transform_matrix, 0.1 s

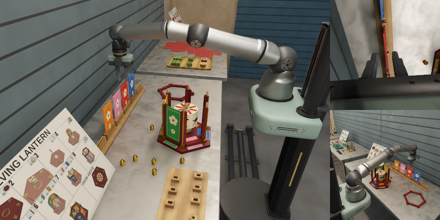R 764 31 1011, -2 0 -100, -100 -1 2, 28. Base. Camera 318 1108 1514, 18 -84 -52, -98 -21 0
matrix: 0.007 -1.000 -0.016 0.764 -1.000 -0.007 -0.004 0.031 0.004 0.016 -1.000 1.011; gripper: 0.028
base: 0.000 0.000 0.000

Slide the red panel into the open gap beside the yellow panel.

matrix: 0.011 -1.000 -0.015 0.764 -1.000 -0.010 -0.003 0.031 0.003 0.015 -1.000 1.011
